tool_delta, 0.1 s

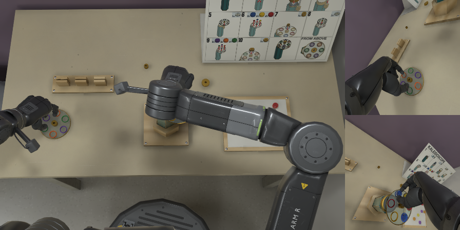R 2 893 348, 4 100 -6, 22 5 97, 5, tips 16 32 124, 16 61 125, 7 44 64, -10 42 57, -21 41 52. L -369 1040 317, -1 100 0, -56 0 -83, 17, tips 14 -24 124, 15 -70 125, 7 -43 74, -10 -41 66, -22 -39 59. Base. Camera 1091, 1 95 31, 100 -1 0

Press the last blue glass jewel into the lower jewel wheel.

R501500502500500500495t501506498i501494499m500500500r500501500l500500499 L500500500500500500499t500500500i500500500m500500500r500500500l500500499 B500500500
